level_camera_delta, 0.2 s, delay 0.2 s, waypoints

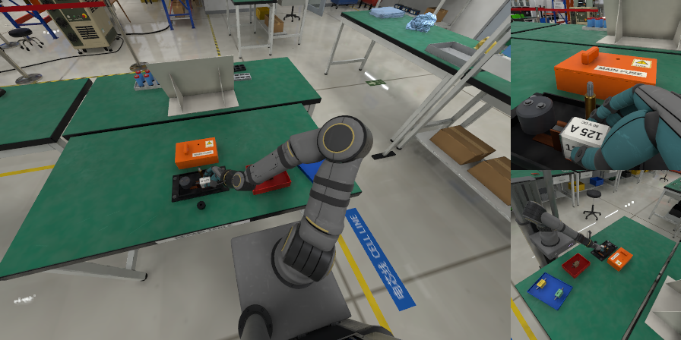R -199 590 366, -69 71 -14, -24 -4 97, 21, tips 15 22 104, 19 56 105, 4 56 105. Base. Head -14 54. Camera 623, 0 81 58, 100 0 0

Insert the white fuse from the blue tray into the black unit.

R498496500499500500485t502537481i497474488m500486494 B500501500 E500500
